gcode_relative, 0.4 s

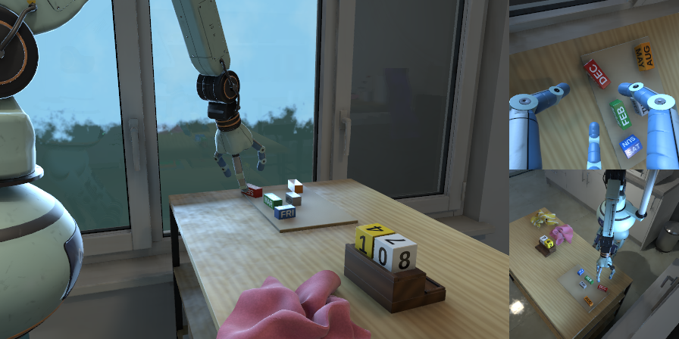R 469 303 77, 33 26 -91, 61 -79 0, 81, tips 0 -49 146, 42 24 146, -42 24 147. Base. Camera 98 -677 352, 37 90 -24, 93 -38 0

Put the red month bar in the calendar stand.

G91 G1 X0.1 Y9.0 Z7.4 A4.4 B-10.2 C-0.7 S81.6
